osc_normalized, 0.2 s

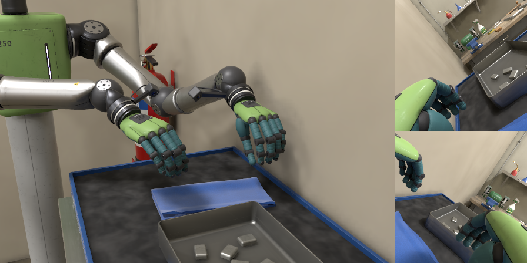R 747 170 1056, 40 23 -89, 89 14 44, 40, tips 15 20 124, 21 74 126, 4 74 125, -12 75 122, -28 77 109. L 802 341 1059, 44 -8 -90, -88 18 -45, 40, tips 15 -20 124, 21 -74 125, 4 -74 125, -12 -75 122, -28 -77 109. Camera 1409 -155 1396, -82 47 -34, 50 86 -1

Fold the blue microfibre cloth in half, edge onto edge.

[-0.168, 0.057, 0.164, -0.012, 0.115, -0.004, 0.17, 0.000, 0.000, 0.000, 0.000, 0.000, 0.000, 0.000, 0.000, 0.000, 0.000, 0.000, 0.000, 0.000, 0.000, 0.000, -0.182, 0.002, 0.155, 0.021, 0.122, 0.003, 0.17, 0.000, 0.000, 0.000, 0.000, 0.000, 0.000, 0.000, 0.000, 0.000, 0.000, 0.000, 0.000, 0.000, 0.000, 0.000]
